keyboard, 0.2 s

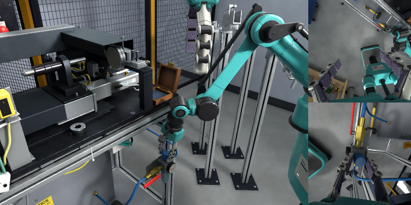R 49 689 832, -17 98 14, -66 -22 72, 40. L 81 154 468, 0 100 0, -1 0 100, 116. Camera 1349, 0 47 89, 100 0 0

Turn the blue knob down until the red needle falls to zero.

R> z15
